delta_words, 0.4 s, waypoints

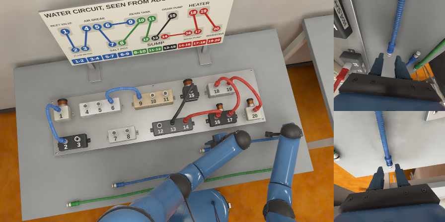R 574 1302 163, 40 91 7, -16 0 99, 33. L 199 1300 105, -41 91 -7, 16 -1 -99, 33. Base. Camera 1361, 0 98 21, 100 0 0

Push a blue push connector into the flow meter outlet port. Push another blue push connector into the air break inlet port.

R right 5 down 40 away 1 tipright 1 L right 4 down 42 near 1 tipaway 0 B500500500
